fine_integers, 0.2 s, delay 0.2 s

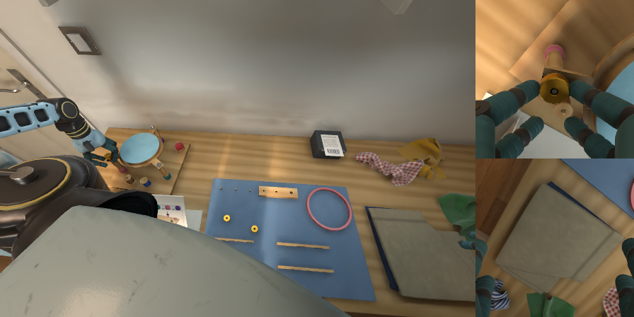R 378 -439 283, 0 0 -100, 50 87 0, 112, tips 19 -66 131, 19 66 131, -19 66 131, -19 -66 131. L 199 629 143, -4 -8 -100, 88 -47 0, 23, tips 19 19 131, 19 -20 132, -19 -18 131, -19 17 131. Base. Head 29 57. Camera 113 34 706, 47 26 -84, 48 -88 0
37768,-43929,28251,8069,30334,60,11170,1857,-6587,13115,1857,6573,13120,-1857,6572,13121,-1857,-6573,13120,19859,62908,14259,26518,15895,-1096,2288,1858,1923,13100,1857,-1985,13154,-1857,-1792,13074,-1857,1683,13084,0,0,0,4999,10005

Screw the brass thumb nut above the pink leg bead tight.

37762,-43918,28259,8070,30331,48,11170,1857,-6583,13117,1857,6567,13123,-1857,6567,13123,-1857,-6567,13123,19314,63526,14200,29371,10122,-1257,2431,1858,2095,13063,1857,-1898,13110,-1857,-1162,13074,-1857,1046,13084,-2,0,2,4994,9979
